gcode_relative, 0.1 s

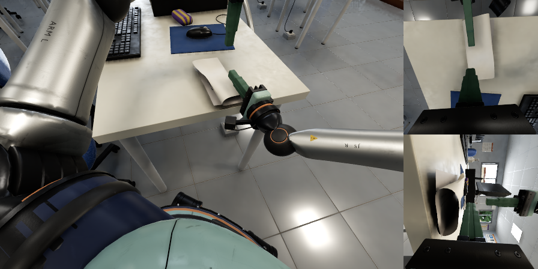R 489 152 795, 65 76 0, 6 -6 100, 0. L 539 195 858, 0 2 -100, -74 67 2, 0. Camera 102 35 1082, 49 27 -83, 49 -87 0

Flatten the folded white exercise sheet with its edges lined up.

T1 G91 G1 X2.2 Y0.0 Z-8.4
T2 G91 G1 X0.0 Y0.0 Z0.0 A0.0 B0.0 C0.0 S0.2
